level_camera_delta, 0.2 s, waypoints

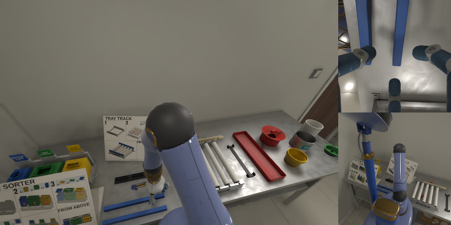R -65 744 308, 0 100 1, 23 -1 97, 54, tips 0 -36 147, 30 17 146, -30 17 146. Base. Camera 827, 0 61 79, 100 0 0

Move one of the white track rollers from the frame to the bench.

R583487555500543499501t500500500i500500500m499501500 B500500500
